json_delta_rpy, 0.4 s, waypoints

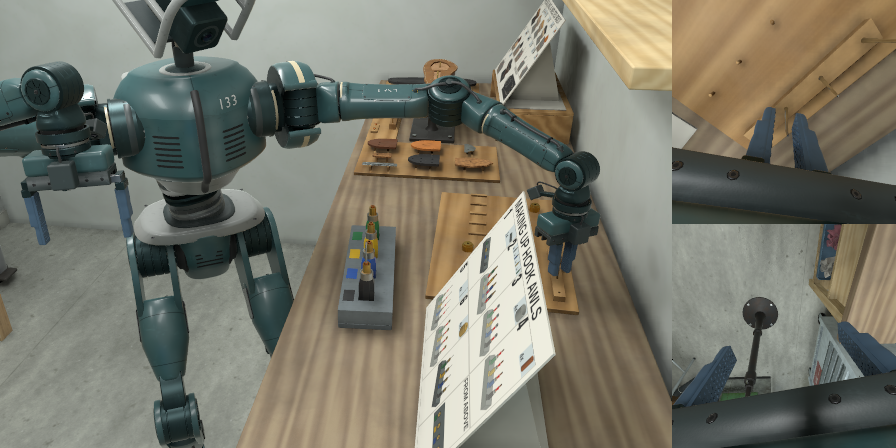R 428 -217 1115, 14 0 -99, 26 97 4, 110. L 460 626 871, 0 0 -100, 0 100 0, 20. Base. Camera 1310 -141 1565, -83 29 -48, 34 94 -2

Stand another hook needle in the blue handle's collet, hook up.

{"right": {"position": {"x": 0.4, "y": 0.1, "z": -0.2}, "rotation": {"roll": 0.0, "pitch": 0.5, "yaw": 0.0}}, "left": {"position": {"x": 0.0, "y": 1.1, "z": -5.1}, "rotation": {"roll": 0.0, "pitch": -0.1, "yaw": 0.0}}}
